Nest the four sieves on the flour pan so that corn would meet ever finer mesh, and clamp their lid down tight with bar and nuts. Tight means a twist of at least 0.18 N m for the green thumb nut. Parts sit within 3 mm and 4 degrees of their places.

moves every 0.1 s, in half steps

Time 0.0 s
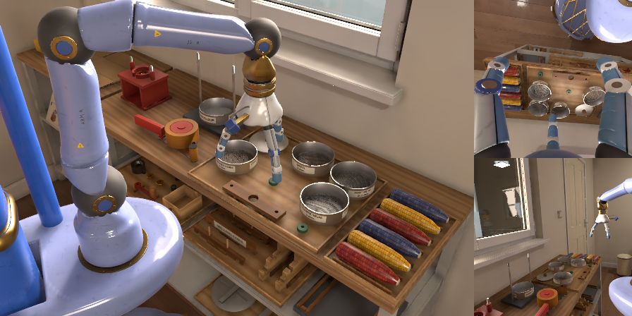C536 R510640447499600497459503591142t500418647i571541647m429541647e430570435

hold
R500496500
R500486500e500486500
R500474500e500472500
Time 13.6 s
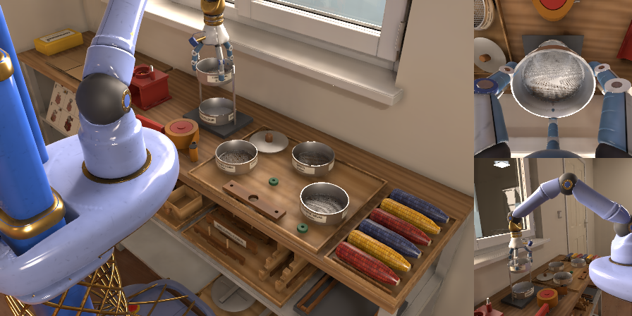C536 R480663596498600497469503595117t500433648i558533648m443533649e444565532

R498588501
R501578502t500525500i466480498m532480498
R502566499
R501554497502500499500
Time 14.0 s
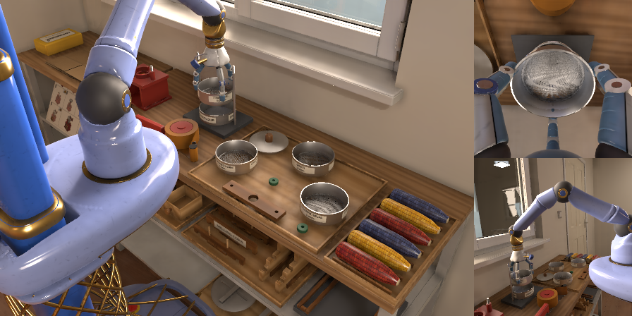C536 R481680596499600497469503595117t500433648i558533648m443533649e445573537

R501540497
R502528499
R500514500
hold
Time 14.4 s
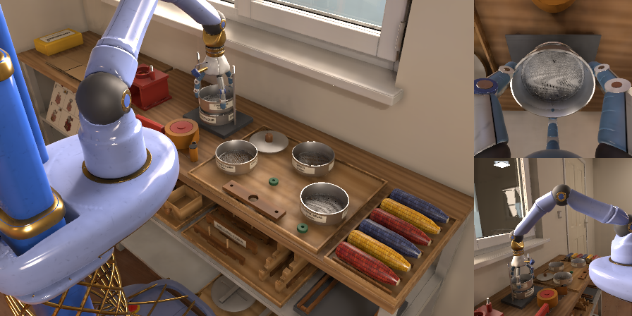C536 R481686596499600497469503595117t500433648i558533648m443532649e446577539

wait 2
Ri467480498m532482498
R498500501
R498502501
R500506500
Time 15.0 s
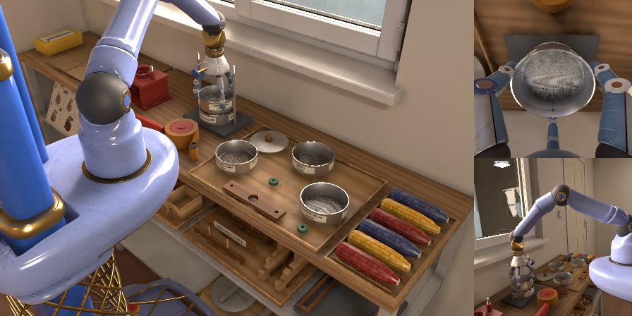C536 R480687596499600497469502595117t500433648i558533648m443533649e446577539

R500506500
R501506502
R501506502i468481499m531482499
R500508500
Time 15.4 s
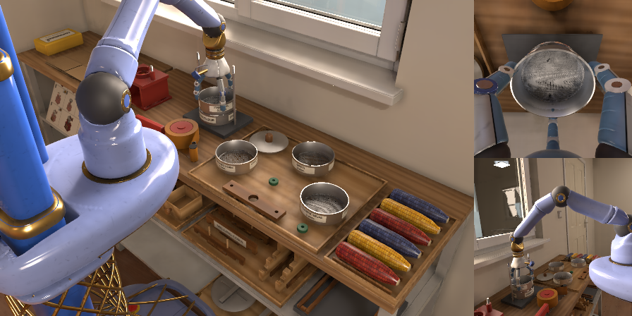C536 R481688596499600497469502595117t500432647i558533648m443533649e446578540

R499508498
R500508500
R501504502
hold
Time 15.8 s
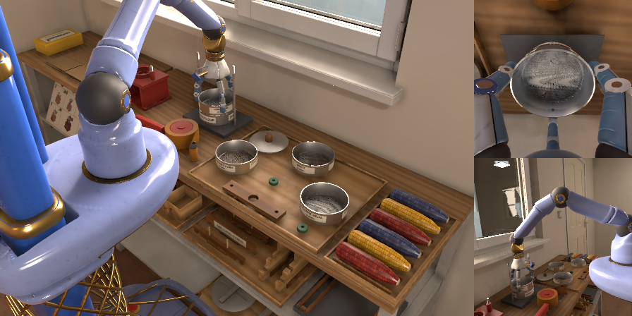C536 R481690596499600497469502595118t500432647i558533648m443532649e447579540

R500500500
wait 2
Rt500513501i484490501m515491501
Rt500501500i500500501m500500501
R500498500t500499500i501500500m499500500
Rt500499500i501501500m499501500
R500494500t500498500i501501500m499501500
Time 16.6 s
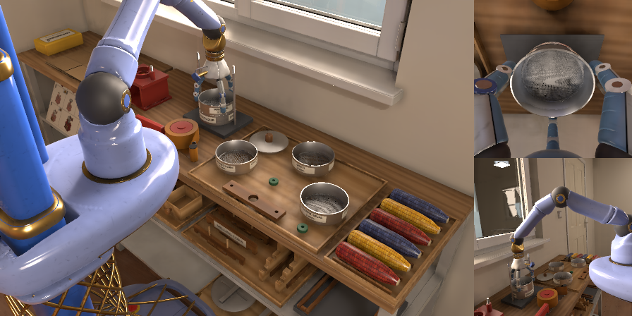C536 R480689596499600497469502595123t500430647i561534648m441534648e447579540

R500488500t500498500i502501500m498501500
R501468497t500490500i507505500m492505500
R501444497t500492500i507505499m493504499
R500418500t500496500i504503499
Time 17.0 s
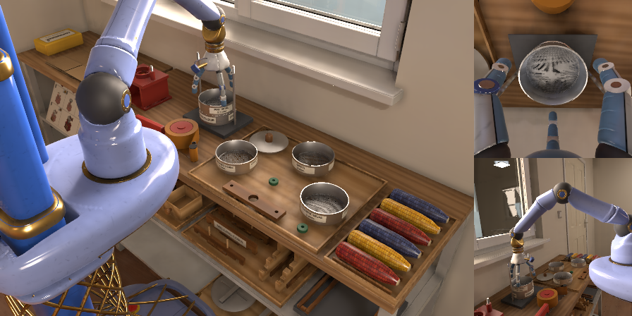C536 R481680596499600497469502595140t500421647i567539648m434538648e446574538

R500402500m499501499
R502394499i500500499m499501499e484456473
R504392495t500500499
R511398485
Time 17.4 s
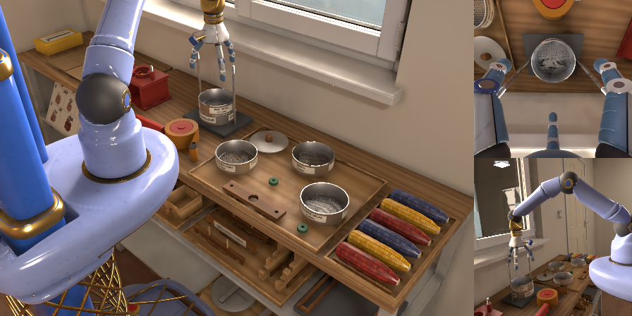C536 R481657595499600498469502595140t500422647i567539647m433539647e443564531

R522410465
R538440440
R551472419
R558496411
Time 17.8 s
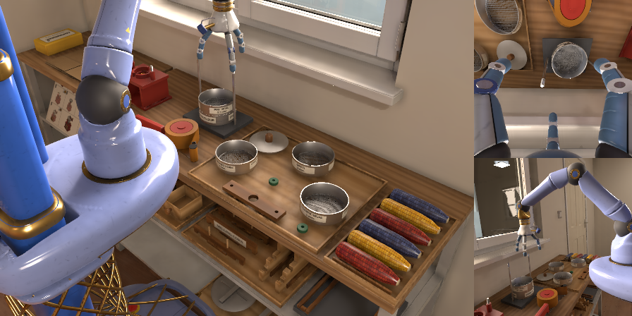C536 R491646581499600498469502595140t500422646i568539647m433539647e445554521

R557506407
R556514408
R557520410e518488473
R557526410
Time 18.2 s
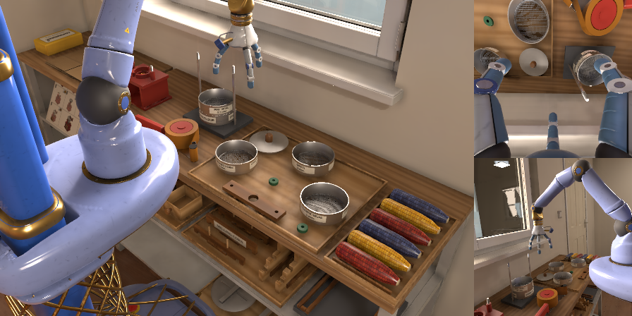C536 R502649563499600498469502595140t500422646i568539647m433539647e449549513

R555528411
R556530408
R554532409
R554536412
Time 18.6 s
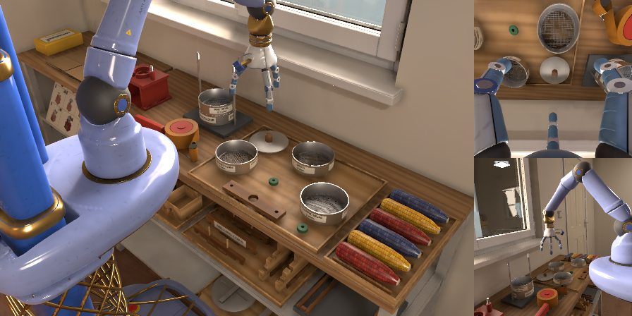C536 R516657540499600498469502595140t500422646i568539647m433539647e456549507

R553538415
R554538412
R552536410e543514488
R555536411
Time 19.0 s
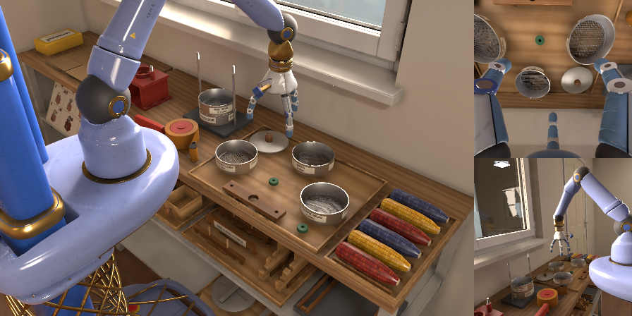C536 R528665521498600497469502595140t500422646i568539647m433539647e466551504

R558534414
R556534413
R554532412
R555532414
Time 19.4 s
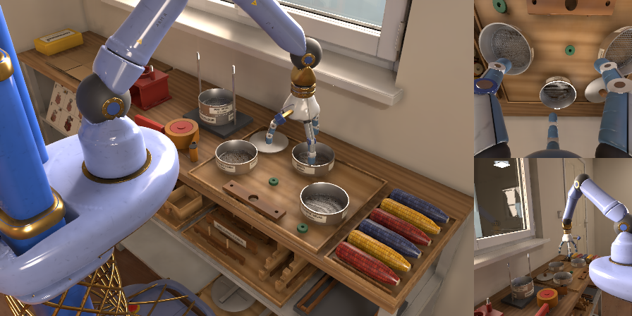C536 R539672504498600497469502595140t500422646i568539647m433539647e478556498

R556534415499502498500
R553536415
R547538419e546538468
R538542435e543540475
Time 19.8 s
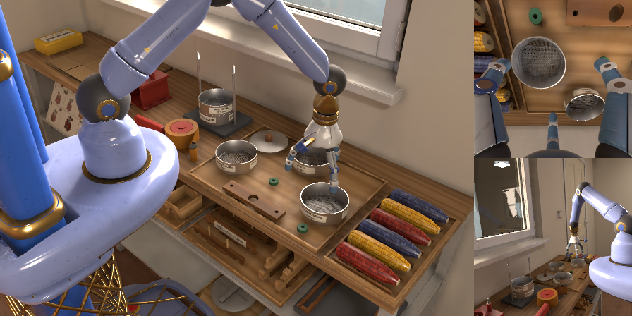C536 R551682483498600497469502595140t500422646i568539647m433539647e490564490

R529548454e539538478
R518546473e530534487
R510538486
R504520495
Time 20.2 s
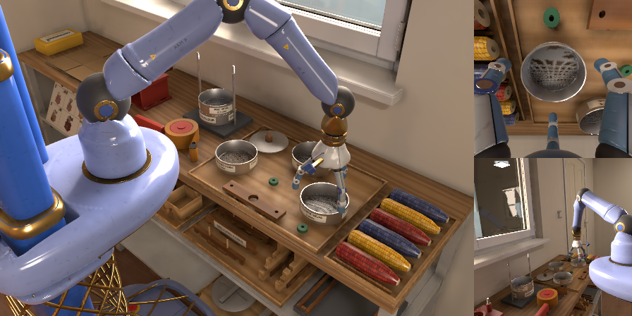C536 R555690478499600497469503595140t500422646i568539647m433539647e497572487

R500506500
hold
hold
R497514499
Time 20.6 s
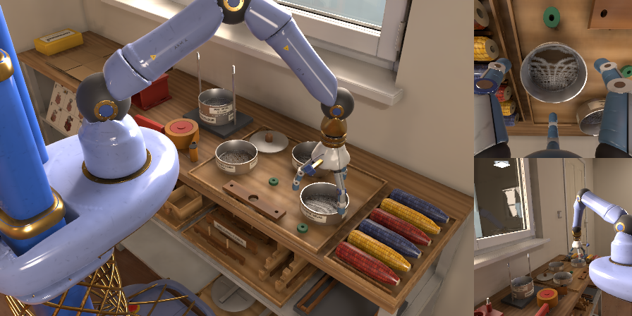C536 R555691478499600497469503595140t500422646i568539647m433539647e497572487

R496528501
R497532499
R499530498
R499524498
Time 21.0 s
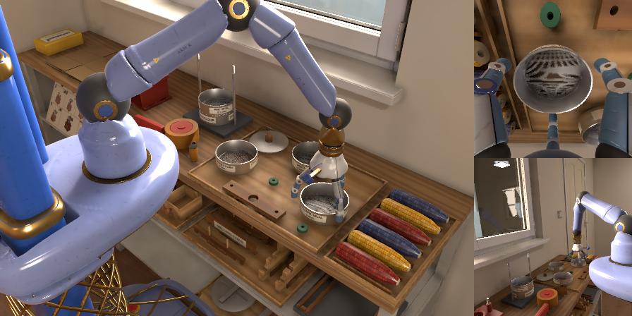C536 R555698477499600497470503595140t500422646i568539647m433539647e500576486

R499518498
R500510500
hold
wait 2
Rt500507501i495498500m504498500
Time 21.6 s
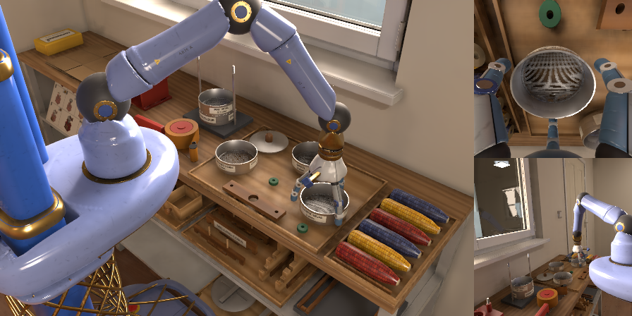C536 R554700477499600497470503595140t500422646i568539647m433539647e501578486

Rt500512501i490495500m509495500
Rt500511500i491495500m509495500
Rt500502500i496497501m504498501
Rt500512502i482489503m517490503
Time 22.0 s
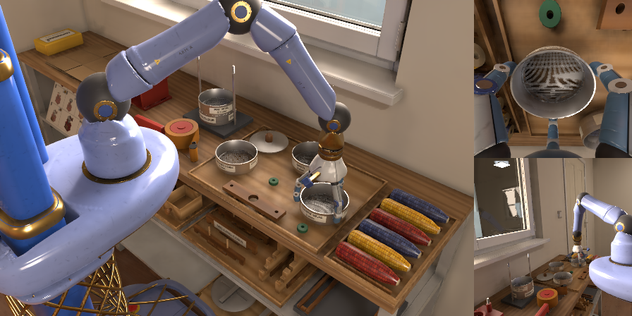C536 R554700477499600497470503595122t500431647i560535647m440535647e501578486

Rt500527502i464479500m535479500
Rt500536499i454474494m545474495
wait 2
Rt500533499i457474495m543475495
Rt500531499i459475495m541476496
Rt500529500i462477497m538478497
Rt500527500i464478497m536479498
Rt500526500i465479498m535480498
R500496500t500525501i467480499m533481499
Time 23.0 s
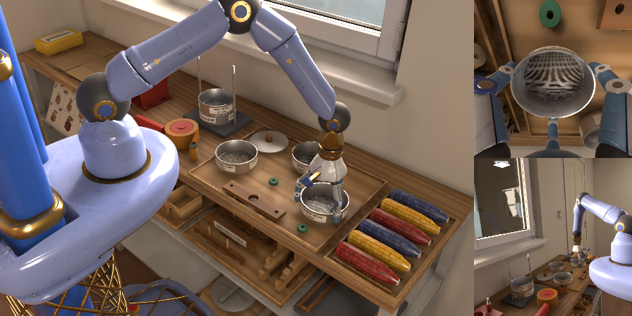C536 R554700477499600497470503595118t500433648i557533648m442533648e501578486

R499476503m532481499
R498450504t500524500i468481499
R494428509
R486416519
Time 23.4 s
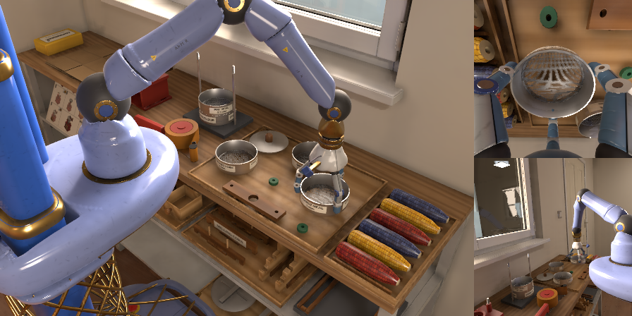C536 R554690479499600497470503595118t500433648i558533648m442533648e496571487

R473422543e450446527
R462434565e446452537
R455446575e446458537
R450452578
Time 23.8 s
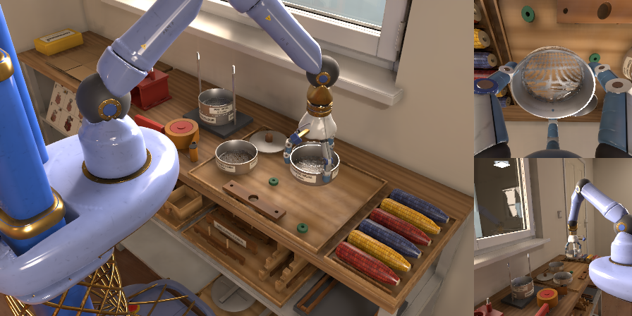C536 R546676491500600497470503595118t500433648i558533648m442533648e485560493

R450454578
R447454578t500524501i469481499m531482499
R447452578
R450450578
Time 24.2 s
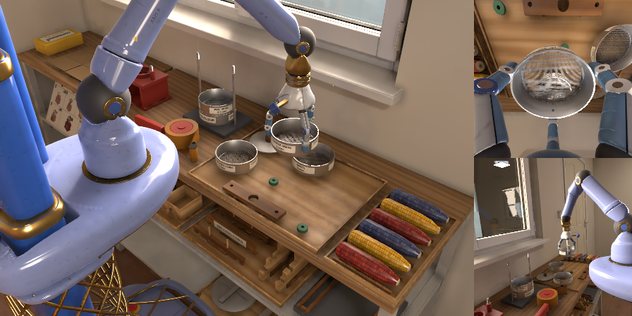C536 R535665508500600497470503595118t500433648i558533648m442533648e472552499

R450450578
R448452577
R450452576
R452454579e456488513
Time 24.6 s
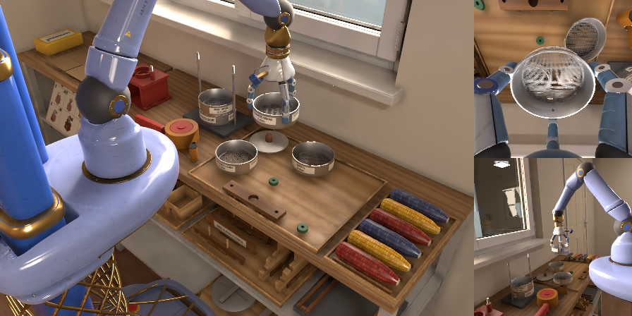C536 R523654526500600497470503595118t500433648i558533648m442533648e460547501

R453454581e461492517
R453454581
R453454581
R449454581
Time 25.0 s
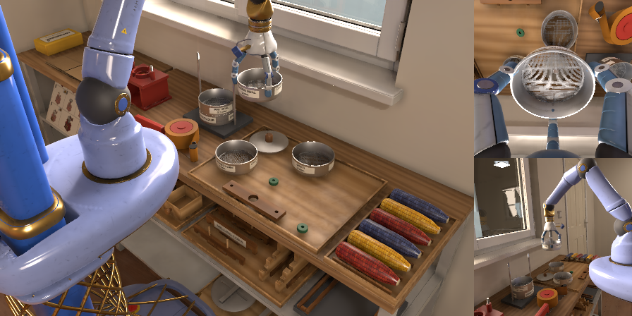C536 R513644544500600496470503595118t500433648i558533648m442533648e452545504

R447460582
R449470584
R448480587
R446488588
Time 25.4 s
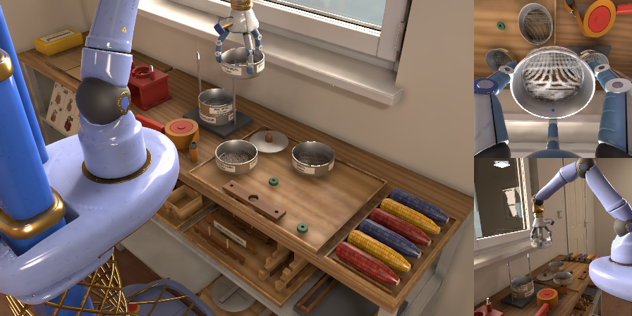C536 R502638560499600496470503595118t500433648i558533648m442533648e447546509

R445494589
R445498586
R447498585e482528544
R449498581m530481499
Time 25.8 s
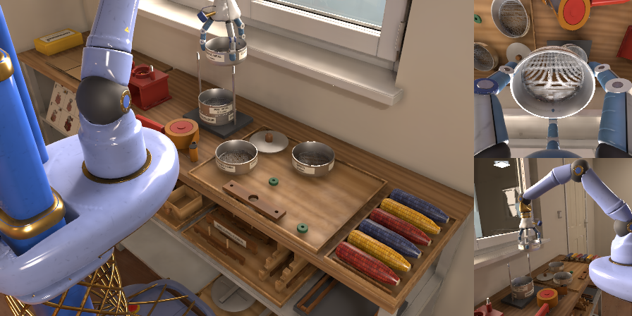C536 R489637582499600496470503595118t500433648i558533648m442533648e444552518

R455500572
R463504559
R476516539
R488524518
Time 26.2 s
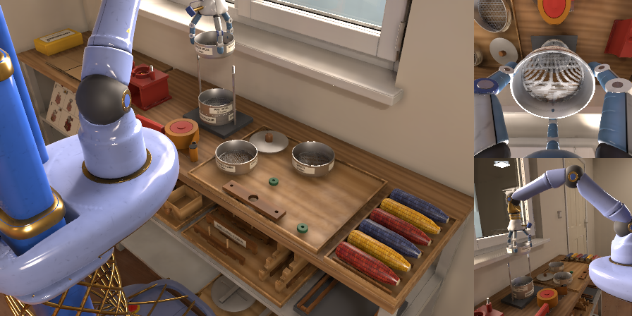C536 R481637594499600496470503595118t500433648i558533648m442533648e442558526

R496516505
R498504501
hold
hold
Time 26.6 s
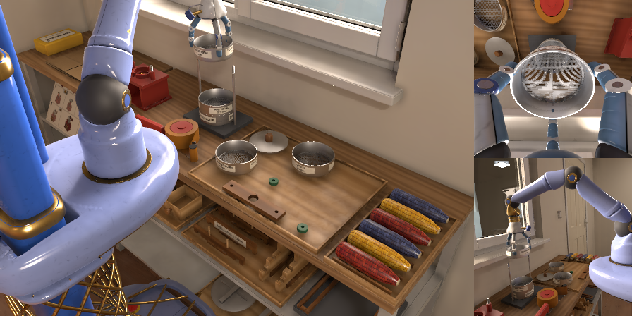C536 R480641596499600497470503595118t500433648i558533648m442533648e442559527

R501524497
R501552497
R500574500
R500586500
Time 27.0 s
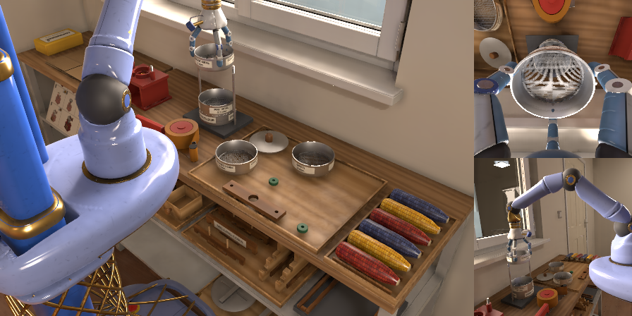C536 R480651596499600497470503595118t500433648i558533648m442533648e443561529

R502588499
R503582498e503530522
R502568496e502526520
R502556496e504522517
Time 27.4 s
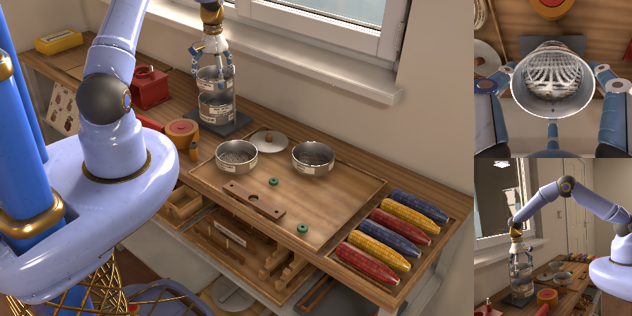C536 R480670595499600496469503595118t500433648i558533648m442533648e444568534

R500544500
R498532501
R500514500
hold
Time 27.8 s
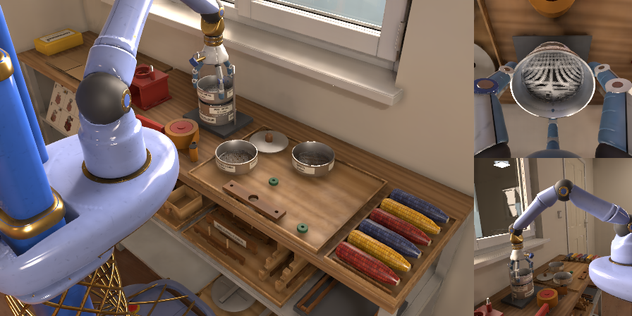C536 R480677596499600497470503595118t500433648i558533648m442533648e445572536

R499500498
hold
hold
R500500500
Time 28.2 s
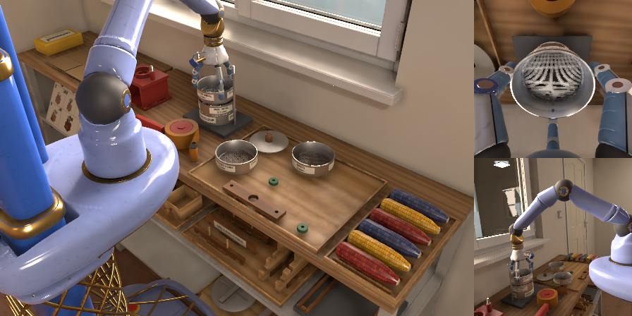C536 R480677596499600497470503595118t500433648i558533648m442533648e445572536

R501504502
R501506502
R501508502
R500508500
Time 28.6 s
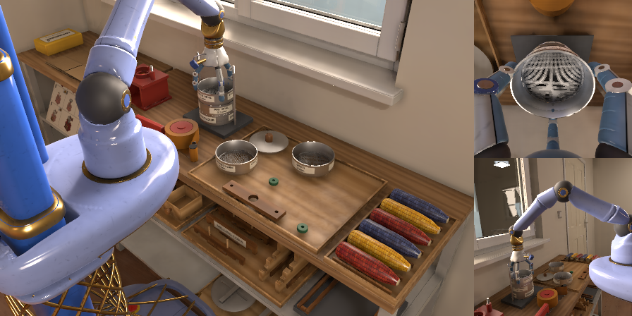C536 R480679596499600497470503595118t500433648i558533648m442533648e445573537

R500506500
R501506502
R501506502
R500504500
